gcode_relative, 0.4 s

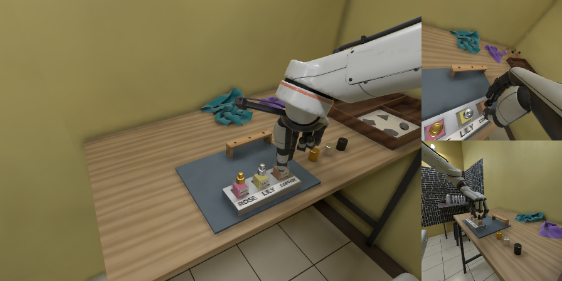R 492 -26 93, 2 1 -100, 67 -74 0, 28, tips 21 42 176, 34 91 178, 9 91 178, -14 57 93, -30 55 85. Camera 112 348 513, 75 -33 -58, -42 -91 -3

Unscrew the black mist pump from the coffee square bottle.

G91 G1 X-0.7 Y0.2 Z-1.1 A0.0 B0.3 C-14.7 S27.6
